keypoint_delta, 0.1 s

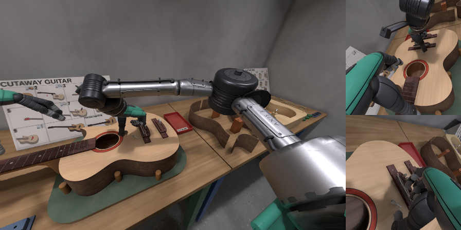R -140 304 356, 0 100 0, 49 0 87, 33, tips 16 14 111, 16 80 113, 6 43 74, -10 40 66, -21 39 59. L -327 203 214, 27 96 7, -50 20 -84, 96, tips 15 12 123, 21 -106 124, 4 -106 125, -13 -107 122, -28 -104 102. Base. Camera 1305, 3 53 84, 100 -6 0

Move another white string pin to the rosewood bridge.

R500510500507500514493500487t501511496i501490495r500500500l500500500 L500500500 B500500500
